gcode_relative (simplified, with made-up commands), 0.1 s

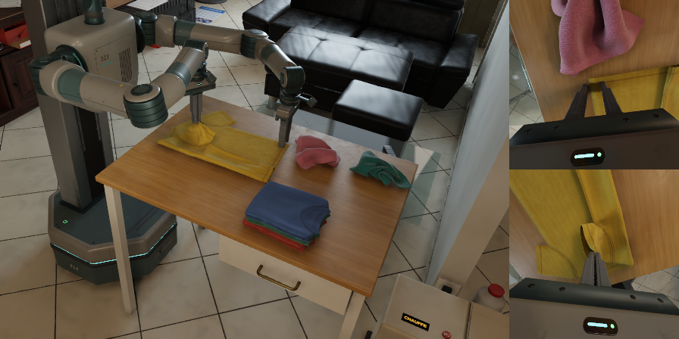R 439 30 843, 0 1 -100, -49 -87 -1, 2. L 727 170 774, 0 -1 -100, 7 -100 1, 32. Base. Camera 1189 -1152 1728, -31 72 -62, 89 45 7

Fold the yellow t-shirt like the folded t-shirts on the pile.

T1 G91 G1 X-2.8 Y-10.0 Z5.9 A0.0 B-0.1 C2.0 S0.0
T2 G91 G1 X0.0 Y0.0 Z0.0 A0.0 B0.0 C0.0 S32.1
